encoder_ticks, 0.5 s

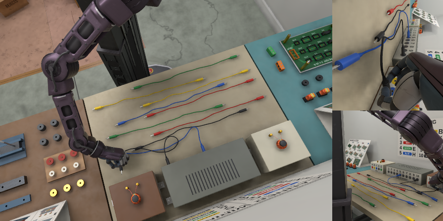R joints -59 33 38 64 -25 42 11, 58 -584 39, 33 -58 -74, 87 49 0, 2, tips 14 27 90, 15 48 92, 6 37 56, -8 35 50, -18 34 45. Torso joints 789. Base. Camera 299 -653 965, -12 34 -93, 98 21 -5
1374,2422,2481,2781,1759,2525,2179,2,14,27,90,15,48,92,6,37,56,-8,35,50,-18,34,45,789,0,0,2048

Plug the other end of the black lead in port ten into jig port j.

1441,2489,2447,2634,1747,2648,2147,0,15,31,88,16,46,91,6,37,56,-8,35,50,-18,34,45,789,0,0,2048
